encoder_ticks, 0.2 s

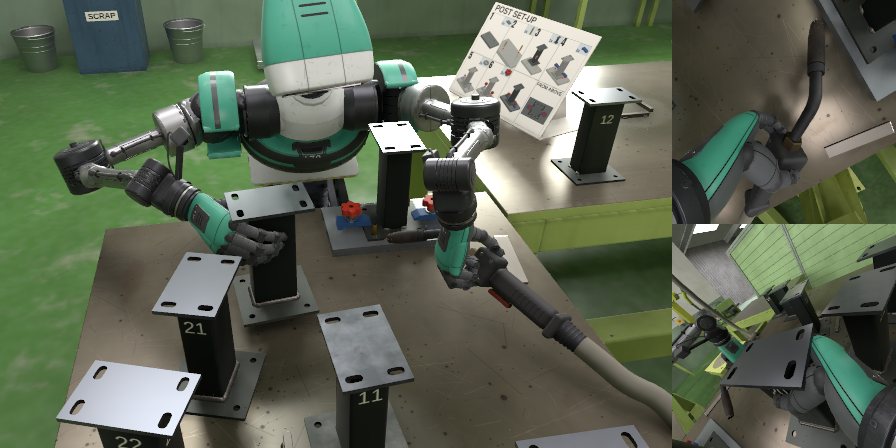R joints 91 70 -46 111 116 -41 47, 628 -132 170, -9 92 -37, 100 9 -1, 44, tips 7 17 124, 19 75 125, 3 76 125, -12 76 121, -28 76 109. L joints 134 19 -92 53 86 -110 -58, 694 217 94, -4 80 -60, 3 60 80, 52, tips 14 -14 124, 24 -82 125, 7 -80 126, -10 -43 56, -22 -41 51. Torso joints 4. Base. Camera 1451 -189 722, -82 16 -55, 19 98 0
3082,2843,1523,3306,3368,1586,2578,44,7,17,124,19,75,125,3,76,125,-12,76,121,-28,76,109,3570,2259,1005,2651,3025,796,1390,52,14,-14,124,24,-82,125,7,-80,126,-10,-43,56,-22,-41,51,4,0,0,2048

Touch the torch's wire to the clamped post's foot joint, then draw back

3086,2847,1526,3309,3369,1582,2581,29,18,56,111,20,53,120,4,64,122,-13,72,121,-27,73,109,3606,2290,945,2756,3048,785,1411,37,6,-52,112,24,-58,121,7,-62,120,-10,-43,56,-21,-41,51,5,0,0,2048
